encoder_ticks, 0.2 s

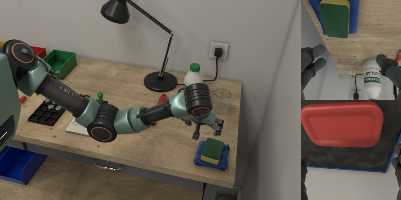R joints 46 -5 87 -14 -112 -95, 655 -238 203, 34 -15 -93, 2 99 -15, 126, tips 0 -75 146, 12 74 147, -12 74 147. L joints 43 9 80 -26 -112 -24, 611 421 165, 8 51 -85, -99 11 -3, 79, tips 0 48 146, 12 -47 147, -12 -48 146. Torso joints 783. Camera 639 -389 877, -21 77 -61, 96 27 1
2567,1988,3039,1887,771,970,126,0,-75,146,12,74,147,-12,74,147,2533,2150,2962,1757,770,1780,79,0,48,146,12,-47,147,-12,-48,146,783

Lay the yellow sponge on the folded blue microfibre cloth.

done
